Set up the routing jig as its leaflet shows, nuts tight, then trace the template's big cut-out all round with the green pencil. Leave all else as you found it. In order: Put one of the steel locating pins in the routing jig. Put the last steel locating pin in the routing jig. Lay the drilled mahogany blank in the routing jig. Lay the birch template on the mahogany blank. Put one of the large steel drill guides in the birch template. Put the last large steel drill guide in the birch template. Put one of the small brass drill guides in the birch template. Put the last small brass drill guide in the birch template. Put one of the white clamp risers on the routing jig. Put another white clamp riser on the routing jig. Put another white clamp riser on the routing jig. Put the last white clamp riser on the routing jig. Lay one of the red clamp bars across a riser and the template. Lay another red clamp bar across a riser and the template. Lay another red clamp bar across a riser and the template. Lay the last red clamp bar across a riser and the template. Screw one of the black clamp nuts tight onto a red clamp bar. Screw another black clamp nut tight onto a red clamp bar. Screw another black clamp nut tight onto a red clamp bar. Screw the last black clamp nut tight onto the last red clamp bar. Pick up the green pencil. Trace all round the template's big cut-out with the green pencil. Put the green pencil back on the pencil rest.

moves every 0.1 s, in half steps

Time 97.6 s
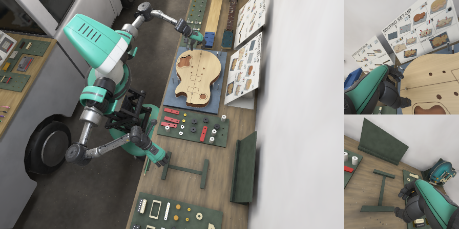C564 R467772322500600501579501438028t515525624i521568625m504569625r488569622l473571609e368750321 L524781508499600500401499489068t515495627i522410628m504414627r488451605l476445602e441750565

Li502484497m502480498r502509465l503515460
Lt500508498i501493498r501501482l501504472
Lr500500495
Lr500500495l500500496
Lt500499501i500501501l500500498
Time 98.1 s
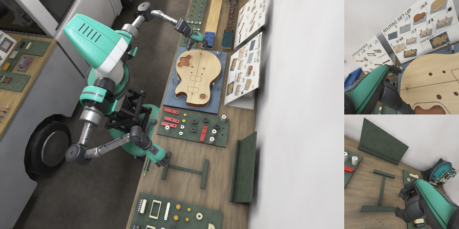C564 R467772322500600501578501438028t515525624i521568625m504569625r488569622l473571609e368750321 L524781508499600500401499489096t515512623i524394624m506394625r490460570l479461561e441750565

L495502482500504500500t500494501i500510501m500506500
L487504452500510500500t500489501i500515501m500512500
L480508424500514500500t500486501i500511500e527492485
L478510404500518500500t500489501i500509500m500512500
L475510397500520500500i500511500m500512500
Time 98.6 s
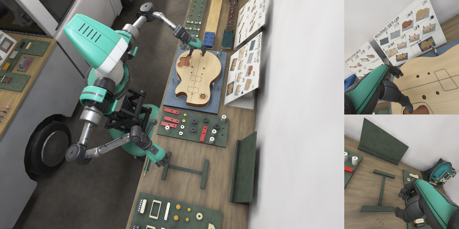C564 R467772322500600501578501438028t515525624i521568625m504569625r488569622l473571609e368751321 L521783493499600500400499499076t515499625i524409625m506406625r490460567l479461559e447749561

L474510397499520502500i500512500m500512500
L475510399499520502500t500499498i500511500m500512500
L475512399500522500500t500493499i500511500m500512500
L475512397498522499500t500491500i500505500m500511500e548496447
L474512395498520499500t500490500i500505500m500505500e548492443
